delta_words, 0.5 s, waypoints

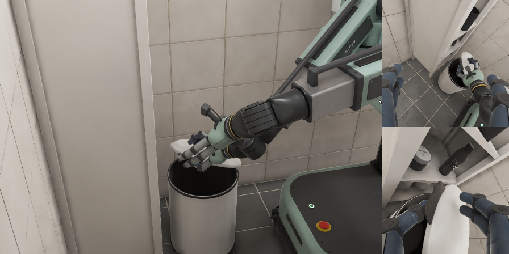R -3 952 1245, -68 49 55, 10 -67 73, 44, tips 0 -31 145, 12 30 146, -12 30 146. L 21 724 995, -46 65 60, 59 -28 76, 126, tips 0 75 145, 12 -74 147, -12 -74 147. Camera 1448, -1 57 82, 100 1 0

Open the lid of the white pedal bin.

R right 46 up 89 away 70 tipnear 10 cw 19 tipleft 5 close 1t500501500i500500500m500500500 L right 0
